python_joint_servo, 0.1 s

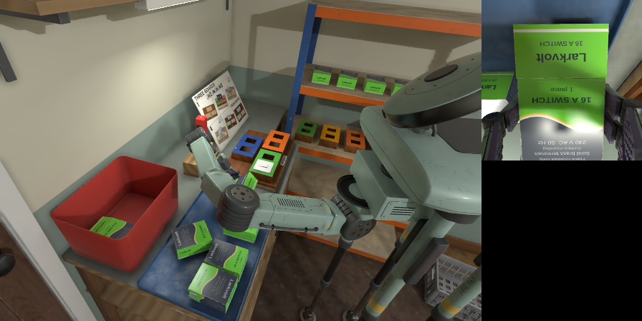R joints -18 105 94 90 44 108 -57, 573 -213 69, -57 18 -80, -31 -95 1, 84. Torso joints 620. Base. Camera 588 548 788, -3 -80 -60, -100 -1 6
arm.servo_j([-0.311, 1.831, 1.634, 1.579, 0.774, 1.878, -0.996])
arm.gripper.move(0.084)
torso.move(0.620)
base.move(0.000, 0.000, 0.000)

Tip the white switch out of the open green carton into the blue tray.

arm.servo_j([-0.311, 1.831, 1.634, 1.582, 0.774, 1.877, -0.998])
arm.gripper.move(0.076)
